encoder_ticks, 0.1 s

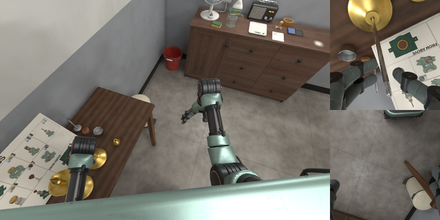R joints 13 -5 94 -5 -107 -90, 482 -208 1017, 0 0 -100, 0 100 0, 126, tips 0 -75 146, 12 74 147, -12 74 147. L joints -16 5 110 -25 -76 -53, 403 367 978, 31 47 -83, -58 78 22, 21, tips 0 20 146, 12 -19 147, -12 -19 147. Torso joints 945. Base. Camera 122 -7 1693, 53 -5 -84, -10 -100 0
2194,1988,3117,1987,833,1020,126,0,-75,146,12,74,147,-12,74,147,1866,2101,3301,1764,1182,1446,21,0,20,146,12,-19,147,-12,-19,147,945,0,0,2048

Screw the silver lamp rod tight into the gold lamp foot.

2194,1989,3117,1987,833,1020,126,0,-75,146,12,74,147,-12,74,147,1841,2046,3292,1639,1259,1641,12,0,15,145,12,-14,146,-12,-15,146,945,0,0,2048
